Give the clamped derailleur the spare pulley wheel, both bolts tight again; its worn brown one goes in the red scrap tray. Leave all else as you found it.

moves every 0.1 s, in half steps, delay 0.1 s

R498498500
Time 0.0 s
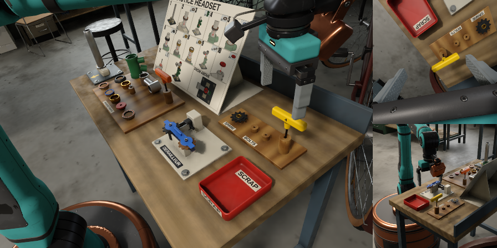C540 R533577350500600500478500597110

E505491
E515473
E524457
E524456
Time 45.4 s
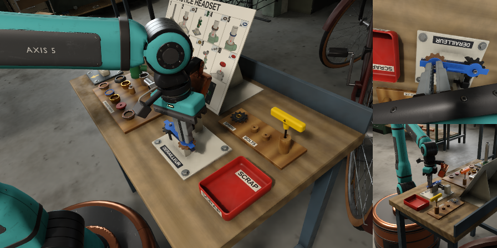C540 R483606360501600500413501549007

R497496497499354503500
R498496496498354502500
R498496498498352500500
R499496497498352499500
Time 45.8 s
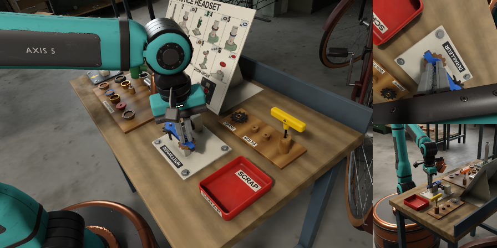C540 R483606360500600501405501469007

R499496497498352499500
R499496499497352500500
R499496498498360501500
R499496498498398501500
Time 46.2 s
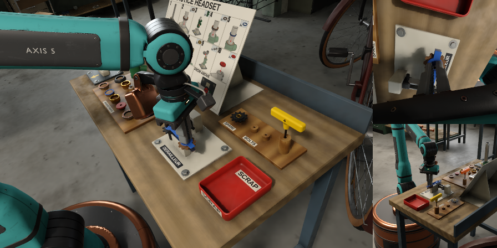C540 R483606360500600501459501409007

hold
hold
hold
R498496498
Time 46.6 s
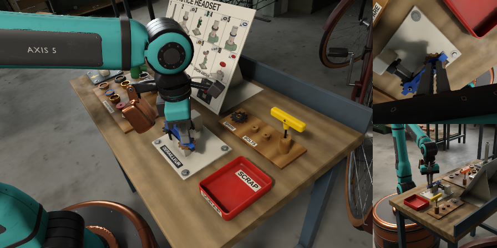C540 R483606360500600500502500400007

R498496498500500498500
hold
hold
hold
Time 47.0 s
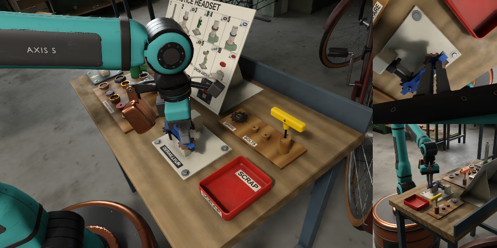C540 R483606360500600500503500400007

R498496498500548500514
R498496498500594500507
R498496498500630500500
R498498500500642500500
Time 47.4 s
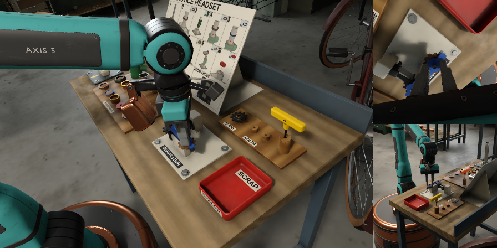C540 R483605360500600500483500401015

R498500501500646500500
R498500501500646500500
R499498499500648500500
R498498499500648500500
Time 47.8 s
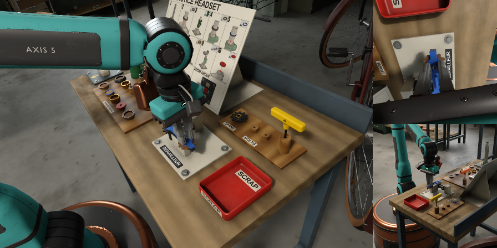C540 R483605360500600500417500444014

R498498499500648500500
R498498500502648500500
R498498498502648500500
R498498499500648500500
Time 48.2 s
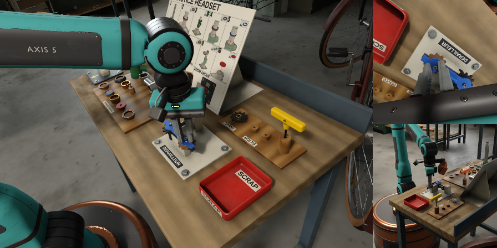C540 R483605360500600500403500523014

R499498498499646498500
R499498498499646498500
R498498499500646500500
R497498501500648500500
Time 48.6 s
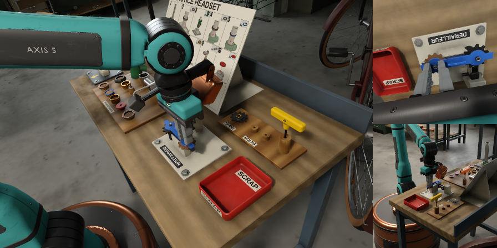C540 R483605360500600500451500587014

R497500501500648500500
R498500502500648500500
R498500500500648500500
R497500499500648500500
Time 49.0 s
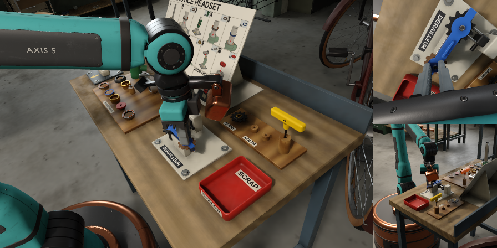C540 R483606360500600500531500595014

R497498499500648500500
R497498500500648500500
R497496500500648500500
R498496499499646502500
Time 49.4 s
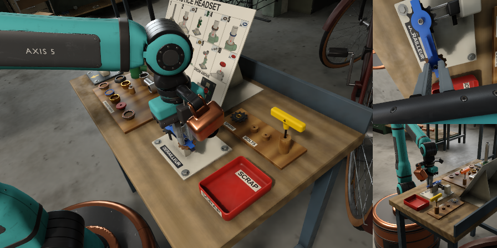C540 R482606360500600501591500541014

R498498500500646502500
R498498500498648502500
R498500500498648500500
R500498500500640500500
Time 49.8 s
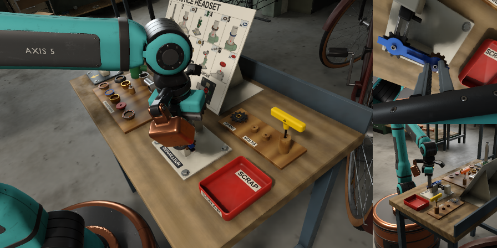C540 R482606360500600500592500461014

R500498500500602500500
R500498500500550500486
R498500499500478500500
R498500499500420500500
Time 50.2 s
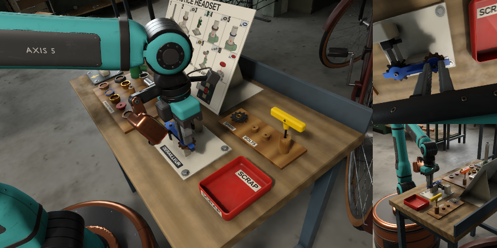C540 R482606360500600500552500415010

R498500499500380500500
R498498499500364500500
R497498500500358500500
R497498499500356500500
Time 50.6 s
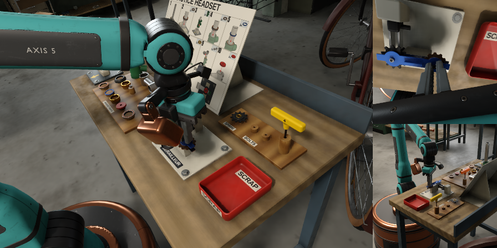C540 R483606360500600500588500453007

R498498501500358500500
R498498500500358500500
R498498500500358500500
R498498499500356500500
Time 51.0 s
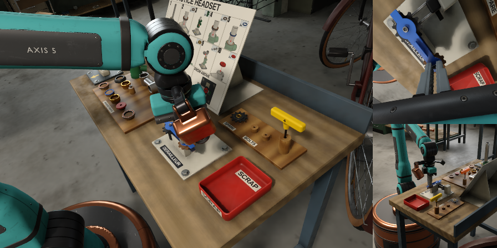C540 R483606360500600500595500530007

R496498500500356500500
R496498499500358500500
R494498499500358500500
R495500498500358500500
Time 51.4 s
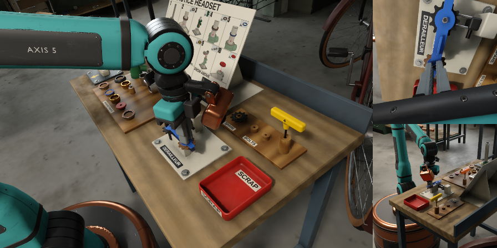C540 R483606360500600500544500590007

R496500499500356500500
R496498498500356502500
R496498497500358502500
R497498497499358502500
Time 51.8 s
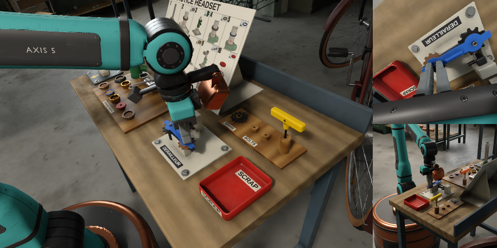C540 R483606360501600500467500594007

R498498496500358500500
R497498497500358500500
R498498497500358500500
R497496497498364501500
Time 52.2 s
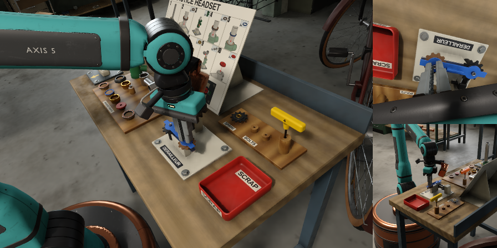C540 R483606360500600501409500542007

R497494497498402500500
R498490496498444500500
hold
hold
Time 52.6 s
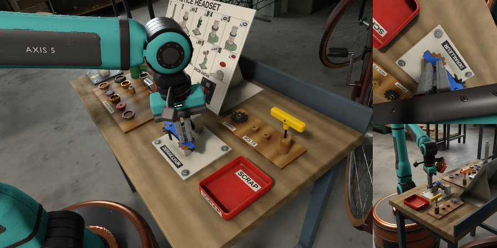C540 R483605360500600500401500483007

hold
hold
hold
R500482498
R504468501500498500500
